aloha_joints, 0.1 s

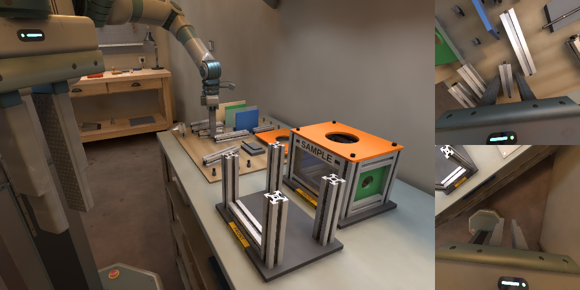R joints 76 57 -69 129 -91 102 -109, 467 -279 273, 0 0 -100, 0 -100 0, 20. L joints 51 91 -92 121 -114 55 62, 322 528 34, 0 0 -100, 40 -92 0, 44. Torso joints 862. Base. Camera 671 -416 422, -30 86 -41, 95 32 -3
[0.886, 1.582, -1.614, 2.110, -1.993, 0.960, 1.074, 0.35, 1.319, 0.990, -1.202, 2.258, -1.581, 1.778, -1.902, 0.15, 0.862, 0.000, 0.000, 0.000]

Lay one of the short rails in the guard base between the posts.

[0.874, 1.571, -1.622, 2.098, -2.011, 0.942, 1.083, 0.35, 1.319, 0.990, -1.202, 2.259, -1.581, 1.778, -1.901, 0.15, 0.862, 0.000, 0.000, 0.001]
